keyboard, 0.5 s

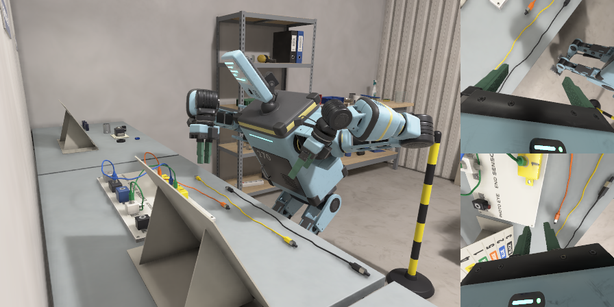R -89 321 1074, -3 97 -23, 55 21 80, 27. L 225 319 977, -39 88 26, 54 -1 84, 110. Base. Camera 1354, 0 27 96, 100 -1 0

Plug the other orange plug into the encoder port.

R> d56 f75 s5 k7 e13 l21
